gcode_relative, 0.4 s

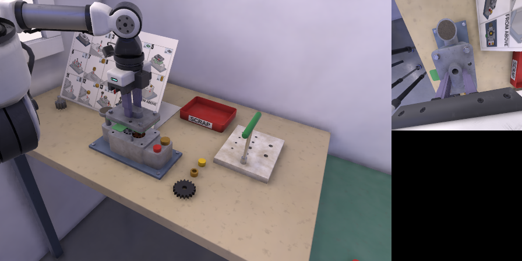R 591 67 145, 0 0 -100, 100 1 0, 26. Base. Camera 124 -336 517, 74 34 -58, 46 -88 7

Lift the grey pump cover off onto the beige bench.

G91 G1 X0.2 Y1.0 Z14.1 A0.0 B0.0 C0.0 S0.0
